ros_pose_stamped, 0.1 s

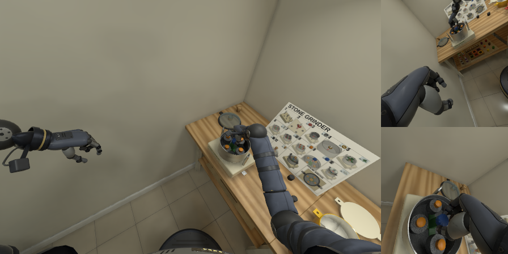R 584 -241 161, 0 0 -100, 100 2 0, 14, tips 14 26 125, 16 67 126, 7 44 72, -10 41 64, -21 41 58. L 390 360 332, 0 -1 -100, -64 76 -1, 19, tips 15 -23 124, 15 -71 125, 6 -43 74, -10 -41 66, -21 -39 60. Base. Head 0 49. Camera 129 0 788, 66 0 -75, 0 -100 0
right_pose: {position: {x: 0.5844, y: -0.2408, z: 0.1607}, orientation: {x: -0.701, y: -0.713, z: -0.001, w: 0.001}}
right_gripper: {position: 0.0142}
right_thumb: {thumb_x: 0.0144, thumb_y: 0.0260, thumb_z: 0.1249}
right_index: {index_x: 0.0155, index_y: 0.0666, index_z: 0.1257}
right_middle: {middle_x: 0.0067, middle_y: 0.0439, middle_z: 0.0719}
right_ring: {ring_x: -0.0100, ring_y: 0.0411, ring_z: 0.0642}
right_little: {little_x: -0.0210, little_y: 0.0407, little_z: 0.0578}
left_pose: {position: {x: 0.3896, y: 0.3603, z: 0.3317}, orientation: {x: 0.343, y: -0.939, z: 0.004, w: 0.003}}
left_gripper: {position: 0.0186}
left_thumb: {thumb_x: 0.0153, thumb_y: -0.0235, thumb_z: 0.1243}
left_index: {index_x: 0.0153, index_y: -0.0707, index_z: 0.1254}
left_middle: {middle_x: 0.0062, middle_y: -0.0434, middle_z: 0.0744}
left_ring: {ring_x: -0.0098, ring_y: -0.0406, ring_z: 0.0661}
left_little: {little_x: -0.0209, little_y: -0.0388, little_z: 0.0597}
base: {forward: 0.0000, left: 0.0000, turn_left: 0.000}
head: {pan: 0.001, tilt: 0.850}

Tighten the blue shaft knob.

right_pose: {position: {x: 0.5839, y: -0.2405, z: 0.1603}, orientation: {x: -0.702, y: -0.713, z: 0.000, w: 0.001}}
right_gripper: {position: 0.0205}
right_thumb: {thumb_x: 0.0158, thumb_y: 0.0214, thumb_z: 0.1249}
right_index: {index_x: 0.0151, index_y: 0.0717, index_z: 0.1257}
right_middle: {middle_x: 0.0067, middle_y: 0.0439, middle_z: 0.0711}
right_ring: {ring_x: -0.0100, ring_y: 0.0411, ring_z: 0.0639}
right_little: {little_x: -0.0212, little_y: 0.0408, little_z: 0.0574}
left_pose: {position: {x: 0.3894, y: 0.3603, z: 0.3318}, orientation: {x: 0.343, y: -0.939, z: 0.004, w: 0.003}}
left_gripper: {position: 0.0184}
left_thumb: {thumb_x: 0.0153, thumb_y: -0.0232, thumb_z: 0.1244}
left_index: {index_x: 0.0151, index_y: -0.0703, index_z: 0.1254}
left_middle: {middle_x: 0.0062, middle_y: -0.0436, middle_z: 0.0742}
left_ring: {ring_x: -0.0098, ring_y: -0.0407, ring_z: 0.0661}
left_little: {little_x: -0.0207, little_y: -0.0387, little_z: 0.0597}
head: {pan: -0.001, tilt: 0.848}
